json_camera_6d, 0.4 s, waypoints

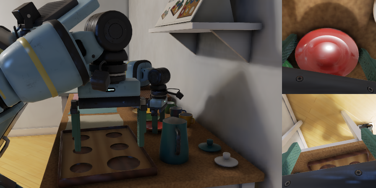R -60 92 534, 0 98 20, -98 4 -19, 110. L 74 133 1148, 0 98 20, -31 19 -93, 110. Base. Camera 378, 0 -98 -20
{"right": {"position": [-0.060, 0.092, 0.534], "rotation": [0.193, 0.193, -0.962, -0.981, 0.036, -0.190], "gripper": 0.110}, "left": {"position": [0.074, 0.133, 1.148], "rotation": [0.952, 0.058, -0.301, -0.307, 0.191, -0.932], "gripper": 0.110}, "base": [0.000, 0.000, 0.000]}

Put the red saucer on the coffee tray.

{"right": {"position": [-0.060, 0.092, 0.534], "rotation": [0.193, 0.193, -0.962, -0.981, 0.036, -0.190], "gripper": 0.110}, "left": {"position": [0.074, 0.133, 1.148], "rotation": [0.953, 0.061, -0.297, -0.304, 0.194, -0.933], "gripper": 0.103}, "base": [0.000, 0.000, 0.001]}
